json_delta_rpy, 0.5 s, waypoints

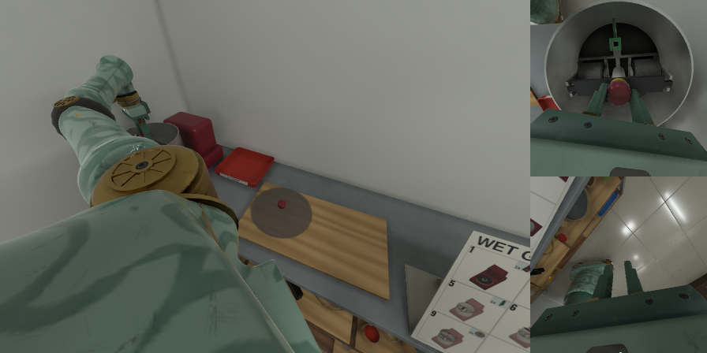R 498 -361 145, 0 0 -100, 10 -100 0, 22. L -25 816 240, 1 0 -100, -36 93 0, 39. Base. Head 64 43. Camera 110 75 598, 32 66 -68, 90 -44 0

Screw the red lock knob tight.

{"right": {"position": {"x": -0.1, "y": -0.2, "z": 0.0}}, "left": {"position": {"x": -0.6, "y": -0.1, "z": -0.5}, "rotation": {"roll": 0.4, "pitch": 0.2, "yaw": -64.5}, "grip": 0.00}}
